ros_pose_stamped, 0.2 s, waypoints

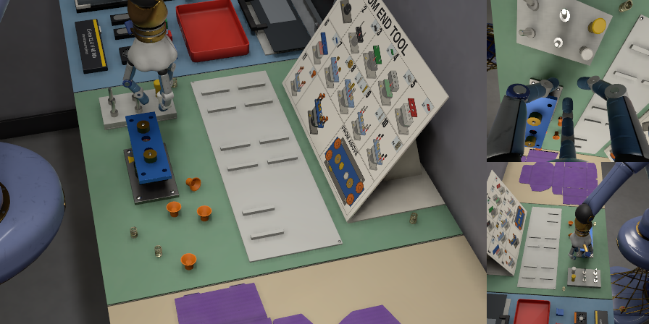R 446 171 88, 1 0 -100, 96 -28 1, 32, tips 0 -24 147, 22 12 147, -21 12 147. Base. Camera 231 -1067 1092, 22 69 -69, 95 -30 0
pose: {position: {x: 0.4460, y: 0.1714, z: 0.0880}, orientation: {x: 0.799, y: 0.601, z: 0.002, w: 0.002}}
gripper: {position: 0.0324}
thumb: {thumb_x: 0.0000, thumb_y: -0.0237, thumb_z: 0.1467}
index: {index_x: 0.0215, index_y: 0.0124, index_z: 0.1469}
middle: {middle_x: -0.0209, middle_y: 0.0117, middle_z: 0.1471}
base: {forward: 0.0000, left: 0.0000, turn_left: 0.000}

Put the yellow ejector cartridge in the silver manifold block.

pose: {position: {x: 0.4488, y: 0.1862, z: 0.0898}, orientation: {x: 0.753, y: 0.658, z: -0.002, w: 0.001}}
gripper: {position: 0.0277}
thumb: {thumb_x: 0.0000, thumb_y: -0.0227, thumb_z: 0.1467}
index: {index_x: 0.0195, index_y: 0.0114, index_z: 0.1469}
middle: {middle_x: -0.0200, middle_y: 0.0117, middle_z: 0.1471}
base: {forward: 0.0000, left: 0.0001, turn_left: 0.000}
